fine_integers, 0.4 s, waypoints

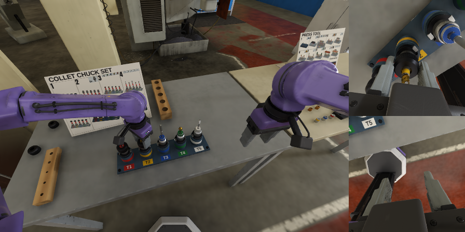R 356 -248 1104, 1 0 -100, 19 -98 0, 59. L 427 130 975, 0 2 -100, -62 -79 -2, 44. Base. Head 0 49. Camera 128 0 1471, 66 0 -75, 0 -100 0
35578,-24767,110358,31260,3026,100,5922,42708,13036,97517,-29520,10199,70,4362,0,0,0,-12,8493

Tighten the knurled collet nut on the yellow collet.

35589,-24752,110391,31207,3281,71,5922,42716,13075,97511,-27641,14601,155,3975,1,-3,-13,-17,8493
